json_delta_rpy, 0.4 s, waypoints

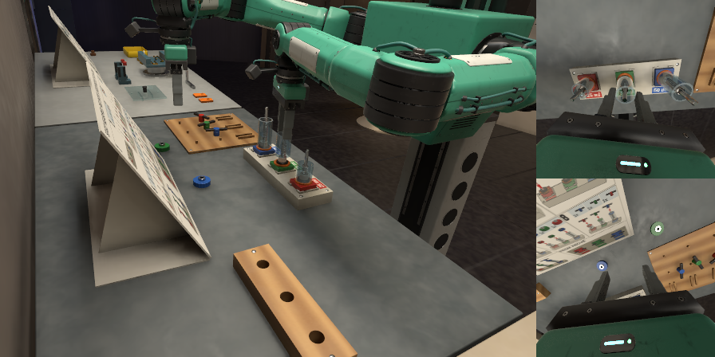R 643 -211 183, 0 0 -100, -26 -97 0, 61. L 428 -63 124, 0 0 -100, -26 -96 0, 36. Base. Camera 888 658 453, -45 -76 -48, -88 47 7

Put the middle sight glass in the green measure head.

{"right": {"position": {"x": -0.2, "y": 0.5, "z": 1.2}, "rotation": {"roll": -0.1, "pitch": 0.0, "yaw": 0.0}}, "left": {"position": {"x": -0.9, "y": 0.5, "z": -26.3}, "grip": 0.24}}
